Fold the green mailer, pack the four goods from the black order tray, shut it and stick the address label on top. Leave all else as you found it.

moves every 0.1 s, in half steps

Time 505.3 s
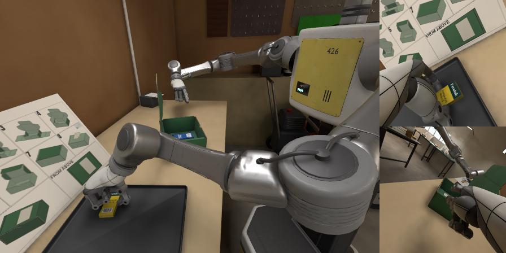C525 R486580488505597476517476405000t530605601i529655605m505537583r490534577e557532546 L441601342499600500600501506019t516474622i518426623m507452569r489455562e544545299

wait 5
L502500498
hold
L502502498
hold
hold
L504498499
L504494499
L502490498
L502486498
L502484498
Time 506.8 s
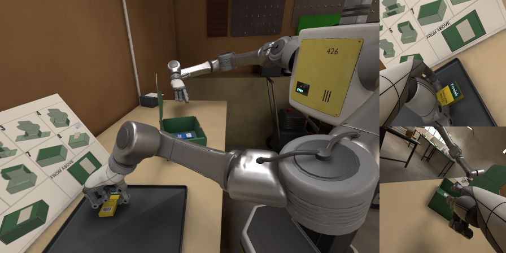C525 R486580488505597476517476405000t530605601i529655605m505537583r490534577e557532546 L441599342499600500600501506019t516474622i518426623m507452569r489455562e544544299

L502486498
L500490498
hold
hold
hold
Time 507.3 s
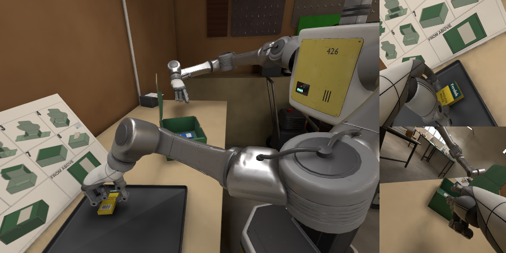C525 R486580488505597476517476405000t530605601i529655605m505537583r490534577e557532546 L440598342499600500600501506019t516474622i518426623m507452569r489455562e543543299

L520492500
L540486503
L556482508
L567480511500498500500
L578482517e524500466
